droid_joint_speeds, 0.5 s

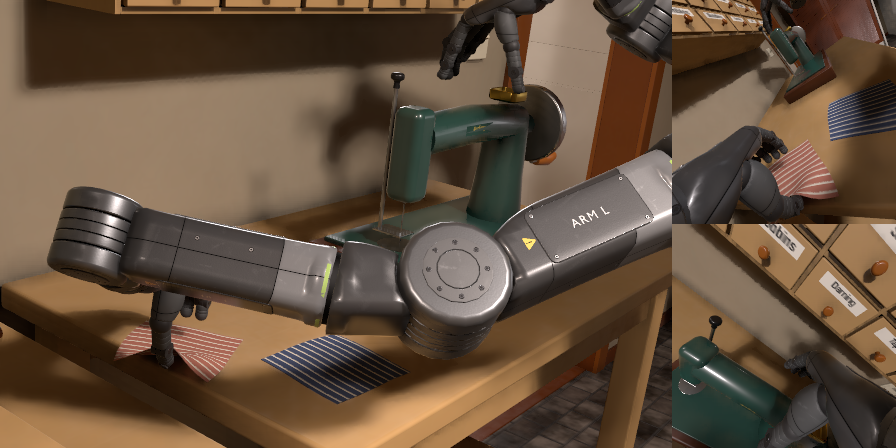R joints 112 17 -69 104 -110 108 -100, 473 1 272, 0 0 -100, 100 0 0, 96, tips 15 -12 123, 21 106 124, 4 106 125, -13 107 122, -28 104 102. L joints 53 57 -9 42 102 -101 -91, 492 523 28, 14 -30 -94, -38 86 -33, 62, tips 15 -8 124, 21 -85 125, 4 -85 125, -12 -85 121, -27 -88 110. Torso joints 190. Camera -182 1167 445, 58 -76 -29, -78 -62 10

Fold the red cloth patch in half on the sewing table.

[0.00, 0.00, 0.00, 0.00, 0.00, 0.00, 0.00, 0.00, 0.000, 0.000, 0.000, 0.000, 0.000, 0.000, 0.000, 0.000, 0.000, 0.000, 0.000, 0.000, 0.000, 0.000, 0.000, 0.02, 0.00, -0.02, -0.01, -0.02, 0.00, 0.00, 0.48, 0.000, -0.014, 0.000, 0.000, 0.011, 0.000, 0.000, 0.011, 0.000, 0.000, 0.011, 0.000, 0.000, 0.006, 0.000, 0.000]
